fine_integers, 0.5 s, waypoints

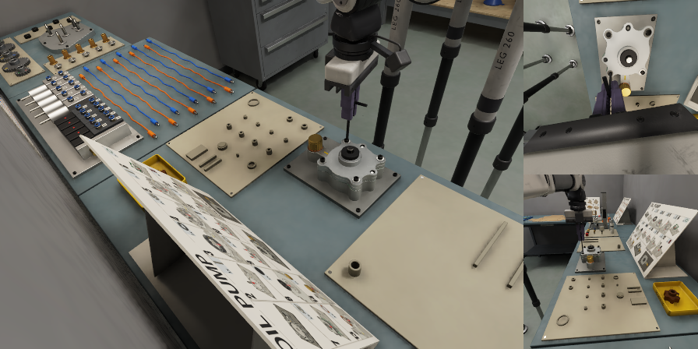R 544 117 131, -1 -2 -100, 92 38 -2, 4. Base. Camera 923 521 527, -28 -65 -71, -85 51 -13
54423,11700,13123,17456,26101,-389,441,0,0,0

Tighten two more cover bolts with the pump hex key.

54363,11752,12576,17457,26101,-383,0,0,0,0
